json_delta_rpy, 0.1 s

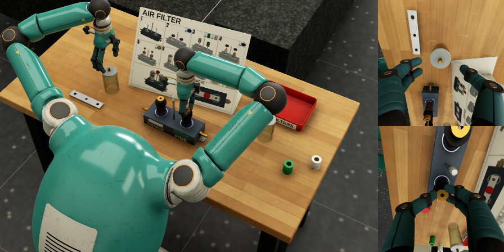R 393 -44 966, 0 0 -100, 96 26 0, 13, tips 0 -15 144, 12 14 145, -12 16 146. L 436 307 989, 0 -1 -100, 100 0 0, 74, tips 0 46 145, 12 -45 146, -12 -45 146. Base. Camera -653 -660 2337, 55 32 -77, 50 -86 0

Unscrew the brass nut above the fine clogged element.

{"right": {"position": {"x": -0.2, "y": -0.6, "z": 0.0}, "rotation": {"roll": 0.0, "pitch": 0.0, "yaw": 12.5}, "grip": 0.00, "thumb": {"thumb_x": 0.0, "thumb_y": -15.0, "thumb_z": 9.0}, "index": {"index_x": 0.0, "index_y": 11.1, "index_z": 5.0}, "middle": {"middle_x": 0.0, "middle_y": 13.0, "middle_z": 6.0}}}
